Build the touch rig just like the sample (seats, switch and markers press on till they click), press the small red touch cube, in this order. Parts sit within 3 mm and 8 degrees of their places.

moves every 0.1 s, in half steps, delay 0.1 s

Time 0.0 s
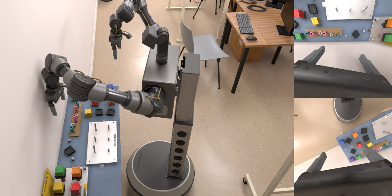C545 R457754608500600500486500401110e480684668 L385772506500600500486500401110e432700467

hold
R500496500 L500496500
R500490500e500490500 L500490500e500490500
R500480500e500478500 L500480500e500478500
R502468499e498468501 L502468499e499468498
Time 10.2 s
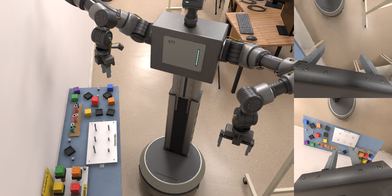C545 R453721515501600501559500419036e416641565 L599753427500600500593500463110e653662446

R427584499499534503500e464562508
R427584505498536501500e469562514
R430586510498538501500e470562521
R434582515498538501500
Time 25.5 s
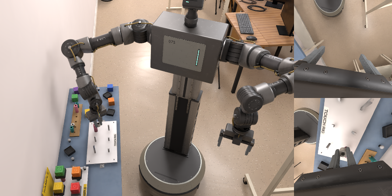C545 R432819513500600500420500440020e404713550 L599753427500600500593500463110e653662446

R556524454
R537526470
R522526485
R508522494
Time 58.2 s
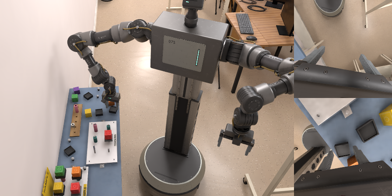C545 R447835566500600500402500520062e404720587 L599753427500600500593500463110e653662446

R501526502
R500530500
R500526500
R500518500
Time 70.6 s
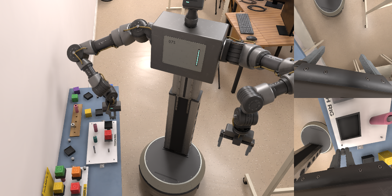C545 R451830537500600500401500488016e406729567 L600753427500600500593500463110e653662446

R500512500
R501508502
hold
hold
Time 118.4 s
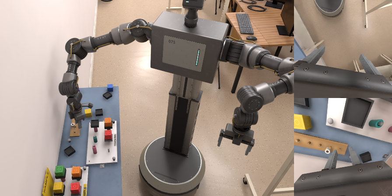C545 R398824519496600497553499415036e404722572 L599753427500600500593500463110e653662446

R448524546502522495500
R470524525501514497500
R488524512
R497518503
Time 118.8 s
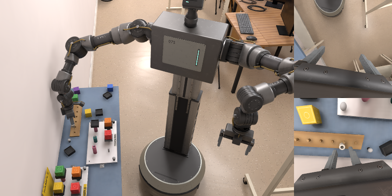C545 R387829528500600499538499408036e404723575 L599753427500600500593500463110e653662446

R498510501
R500504500500500500500
hold
hold
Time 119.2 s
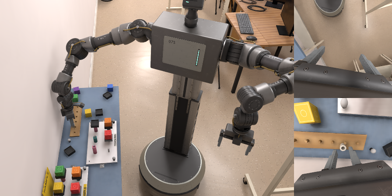C545 R387832529500600499538499407036e404724574 L599753427500600500593500463110e653662446

R503512501
R503524501
R503532501503500501500
R502532499
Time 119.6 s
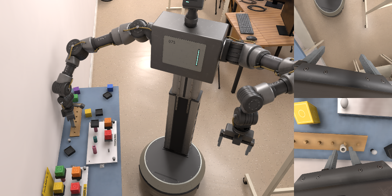C545 R387834529500600500538500407036e405726573 L599753427500600500593500463110e653662446

R502526499500500500500
R500516500
R500508500
hold
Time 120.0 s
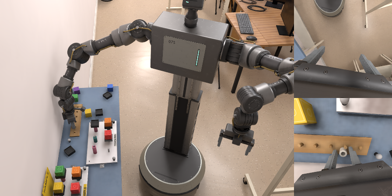C545 R387840529500600500538500407036e406729571 L599753427500600500593500463110e653662446

hold
R500500500500500500464
hold
hold
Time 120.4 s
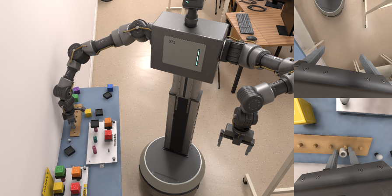C545 R387840529500600500538500407025e406730570 L599753427500600500593500463110e653662446

hold
R500496500
R500482500
R502464499
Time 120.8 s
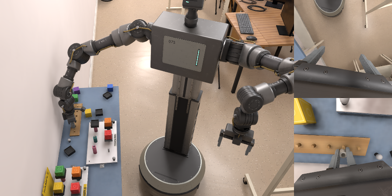C545 R387840529500600500538500407019e406730570 L599753427500600500593500463110e653662446

R516448488500494500500
R536442472500488500500
R555450457500480500500
R570464446500476500500
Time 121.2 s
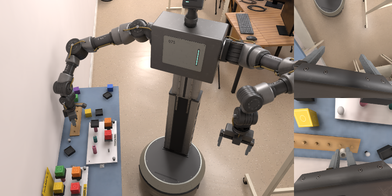C545 R392829525500600500543500410019e404724573 L599753427500600500593500463110e653662446

R578474440502472499500e501498460
R581480436502470499500
R579484437500470500500
R582488438500472500500
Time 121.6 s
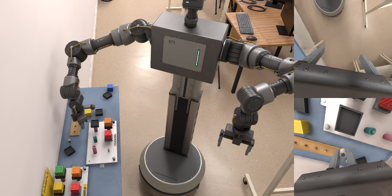C545 R408824512500600500561500421019e404724566 L599753427500600500593500463110e653662446

R582492438500472500500
R582494438500470500500
R583496437501470497500
R582498438502472499500e530514422
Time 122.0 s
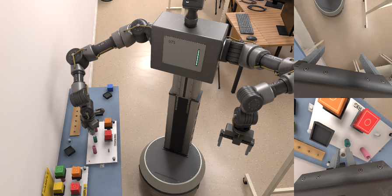C545 R425822500499600500576500435019e408728554 L599753427500600500593500463110e653662446

R581502436500472500500e534510421
R581506436500470500500e540516424
R570510446500474500500e541518435
R559514455500480500500
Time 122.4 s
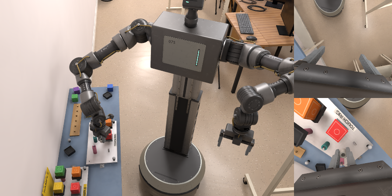C545 R440822488500600500587500450019e415731537 L599753427500600500593500463110e653662446

R539520471500486500500
R523524483500492500500
R510522493
R502516499
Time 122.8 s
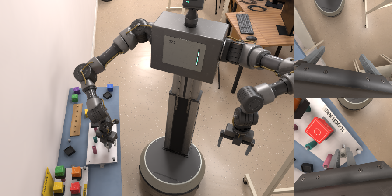C545 R450827481500600501592501461019e422734529 L600753427500600500593500463110e653662446

R501510502
R500504500
hold
R500500500
hold
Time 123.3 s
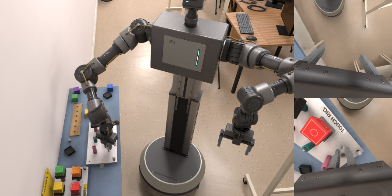C545 R450829481500600501592500461019e423736528 L600753427500600500593500463110e653662446

hold
R499506503499498498500
R500514504
R500516504
R501512502
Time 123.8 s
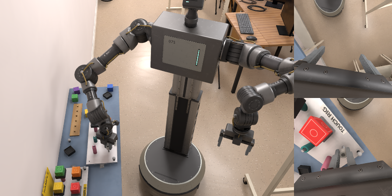C545 R450830481501600500592500461019e423736529 L600753427500600500593500463110e653662446

R500512500
R500516500
R500526500
R500534500
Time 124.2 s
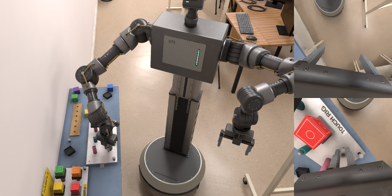C545 R450833481501600500592500461019e424738529 L599753427500600500593500463110e653662446

R498530501
R500518500
hold
hold
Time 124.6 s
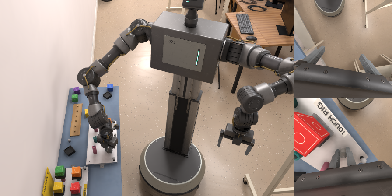C545 R449839481500600500592500461019e426741529 L599753427500600500593500463110e653662446

hold
hold
R500502500500500500515
R500500500500500500513
hold
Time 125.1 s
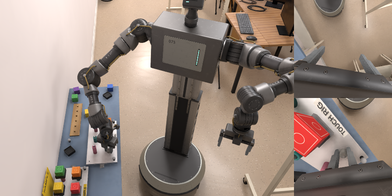C545 R450839481500600500592500461031e426741529 L600753427500600500593500463110e653662446

hold
R499496503
R499480503
R500458500
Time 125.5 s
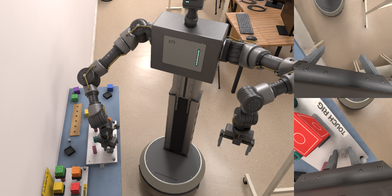C545 R449839481500600500592500461032e426741529 L599753427500600500593500463110e653662446

R499432498
R493416503500502500500e469444499
R465418510498510501500e456432514
R430430521496516502500e448438540
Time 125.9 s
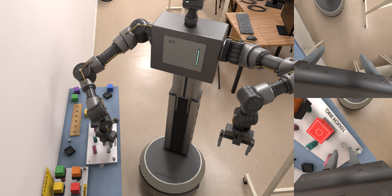C545 R448823481500600499592500460032e421734530 L599753427500600500593500463110e653662446

R408450529495522503500e449454561
R396464533495524503500
R392478532495526503500
R392484532493526503500
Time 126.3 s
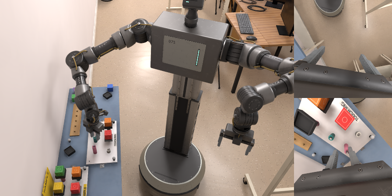C545 R429814487498600496584500446032e411723541 L599753427500600500593500463110e653662446

R390490533494526505500
R390492533494526505500
R390498533493528508500
R390506533493526508500
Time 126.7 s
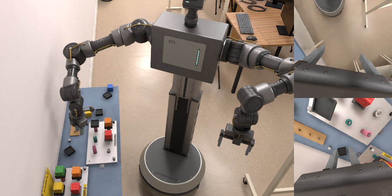C545 R406812494493599492572499431032e405719554 L600753427500600500593500463110e653662446

R409512527496522506500
R432516520497516503500
R461522511497510503500
R483524506
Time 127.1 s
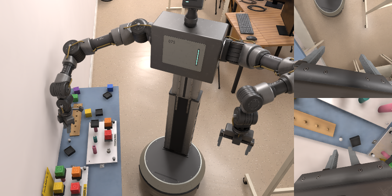C545 R388815500489599490561499421032e404719560 L599753427500600500593500463110e653662446

R496518502
R500512500
hold
hold
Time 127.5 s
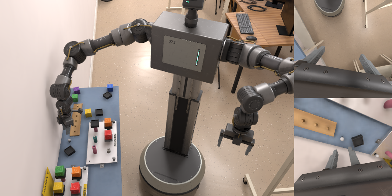C545 R387818500488599490561499420032e404721560 L600753427500600500593500463110e653662446

hold
R503524501500502500500
R503550501
R503570501
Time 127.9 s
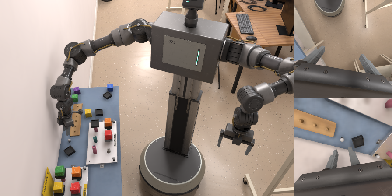C545 R387821500488599490560499420032e405722560 L600753427500600500593500463110e653662446

R500572500501500502500
R500570500
R500558500
R501544502
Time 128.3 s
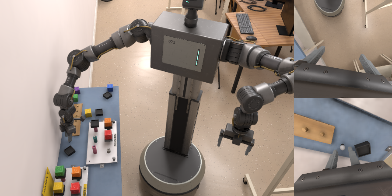C545 R387836500487599491560500420032e409730555 L599753427500600500593500463110e653662446

R501528502
R500514500
hold
hold
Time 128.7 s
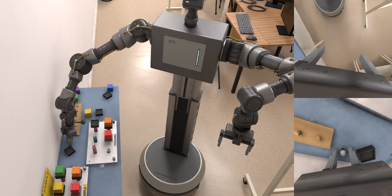C545 R387841500487599490560500420032e411735553 L599753427500600500593500463110e653662446

R502500499500500500468
hold
hold
hold
R500496500
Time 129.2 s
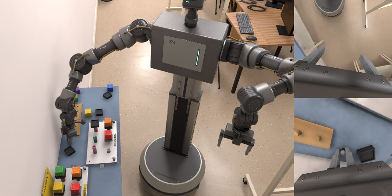C545 R387841500487599490560500420016e411735553 L599753427500600500593500463110e653662446

R502482499e491482504
R506466493
R524454476500496500500
R545452455500490500500
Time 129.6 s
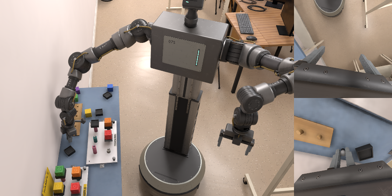C545 R388838499487599490560500420016e410732553 L599753427500600500593500463110e653662446

R560460439500486500500
R568470429502486499500
R573480424502486499500
R574486422500484500500e526502433
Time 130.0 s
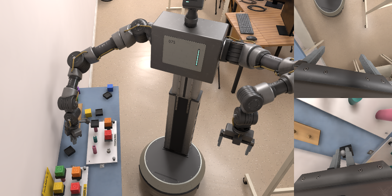C545 R399830488488599489567500425016e410730548 L599753427500600500593500463110e653662446

R575492424500484500500e531502433
R574496426500486500500e536506430
R567504434500486500500
R554510444500488500500
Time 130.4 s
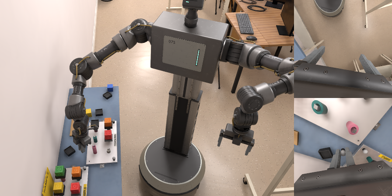C545 R413828474489599488574500432016e417730534 L599753427500600500593500463110e653662446

R538518463500492500500
R521524479
R510522493
R502516499
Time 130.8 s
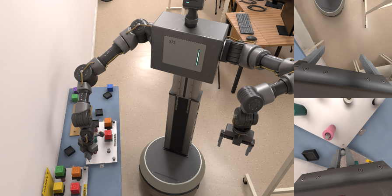C545 R423831463490599488578501438016e424734525 L600753427500600500593500463110e653662446

R498510501
hold
hold
R502500499
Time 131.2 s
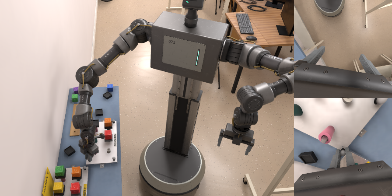C545 R423834463490599488578500438016e425735524 L599753427500600500593500463110e653662446

hold
hold
hold
R499506503499498498500
R500510504
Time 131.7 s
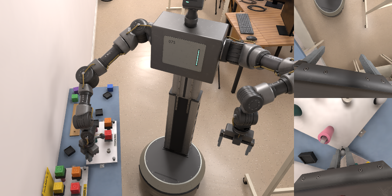C545 R424834463490599488578500438016e425735524 L599753427500600500593500463110e653662446

R500512504
R499510503
R501510502
R500510500
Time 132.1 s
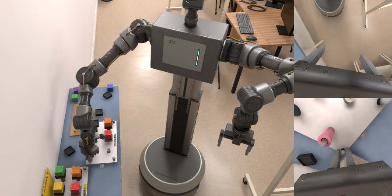C545 R423836463491599487579500438016e425736525 L599753427500600500593500463110e653662446

R501512502
R501512502
R501508502
R501506502
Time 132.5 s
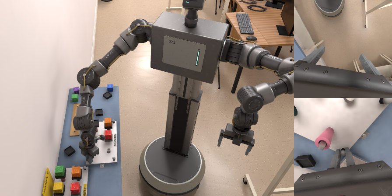C545 R423838463490599487579500438016e426737525 L600753427500600500593500463110e653662446

hold
hold
R501504502
R498500501500498500515
R498500501500498500514
